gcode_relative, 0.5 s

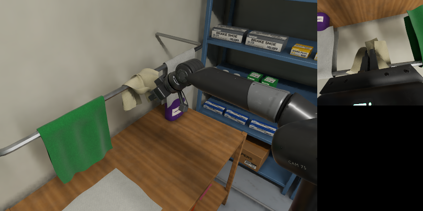R 477 401 1306, 50 51 -70, -75 66 -6, 3. Camera -207 417 1760, 81 -5 -59, -7 -100 -2

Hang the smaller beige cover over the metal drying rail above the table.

G91 G1 X4.5 Y4.9 Z-19.8 A1.2 B2.5 C-2.5 S0.0
